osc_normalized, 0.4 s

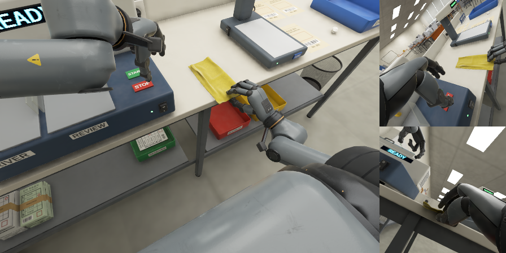R 433 -367 807, 87 26 -42, 44 0 90, 13, tips 17 32 124, 25 62 125, 6 61 125, -14 64 121. L 485 -132 991, 13 -12 -98, -75 64 -17, 64, tips 17 -7 123, 27 -87 125, 6 -87 125, -13 -40 67. Head -28 56. Camera 113 -34 1274, 49 -26 -83, -47 -88 0

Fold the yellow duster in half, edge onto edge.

[-0.010, 0.002, 0.008, 0.000, 0.000, 0.000, 1.00, 0.000, 0.045, -0.006, -0.004, -0.053, -0.005, 0.000, -0.047, -0.005, 0.003, -0.032, 0.000, 0.000, 0.000, 0.000, 0.000, 0.000, 0.000, -0.33, 0.000, 0.000, 0.000, 0.000, 0.000, 0.000, 0.000, 0.000, 0.000, 0.000, 0.000, 0.000, 0.000, 0.000]
